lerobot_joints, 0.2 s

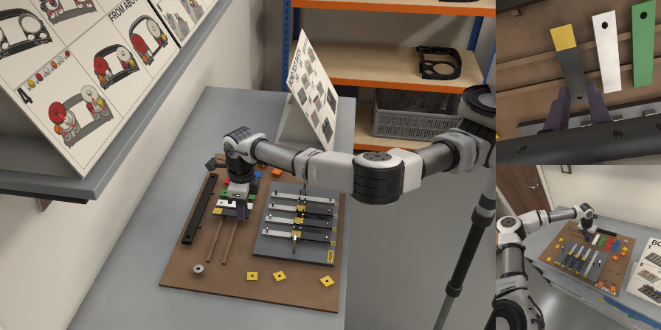R joints -52 100 103 90 80 77 -36, 793 79 39, 0 0 -100, -1 -100 0, 24. Torso joints 653. Base. Camera 573 1006 915, 17 -78 -60, -98 -20 -2
{"j1.pos": -51.8, "j2.pos": 100.1, "j3.pos": 103.2, "j4.pos": 90.3, "j5.pos": 79.8, "j6.pos": 76.9, "j7.pos": -35.9, "grip.pos": 22, "t1.pos": 652.6, "forward.pos": 0.0, "left.pos": 0.0, "turn_left.pos": 0.0}

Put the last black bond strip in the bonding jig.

{"j1.pos": -55.2, "j2.pos": 103.3, "j3.pos": 101.0, "j4.pos": 97.8, "j5.pos": 79.3, "j6.pos": 76.5, "j7.pos": -39.9, "grip.pos": 13, "t1.pos": 652.6, "forward.pos": -0.1, "left.pos": -0.1, "turn_left.pos": 0.0}
